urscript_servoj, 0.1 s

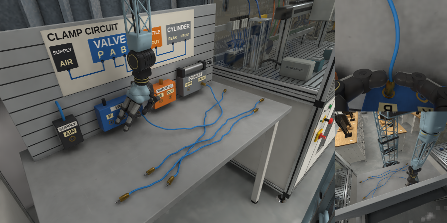R joints 13 83 0 95 -8 -9 -88, 664 -131 67, 19 -2 -98, 12 99 0, 9, tips 0 -18 158, 30 109 168, 0 15 160, -30 110 169. Torso joints 938. Base. Camera 60 429 555, 54 -67 -51, -80 -59 -6
servoj([0.2254, 1.4472, 0.0022, 1.6497, -0.1310, -0.1508, -1.5440])
rq_move(239)
set_thumb([0.000, -0.018, 0.158])
set_index([0.030, 0.109, 0.168])
set_middle([0.000, 0.015, 0.160])
set_ring([-0.030, 0.110, 0.169])
set_torso([0.938])
set_base([0.000, 0.000, 0.0000])

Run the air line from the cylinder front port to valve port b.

servoj([0.2255, 1.4349, 0.0010, 1.6682, -0.1319, -0.1578, -1.5431])
rq_move(210)
set_thumb([0.000, -0.025, 0.159])
set_index([0.030, 0.123, 0.158])
set_middle([0.000, 0.024, 0.160])
set_ring([-0.030, 0.121, 0.160])
set_base([0.000, 0.000, -0.0002])
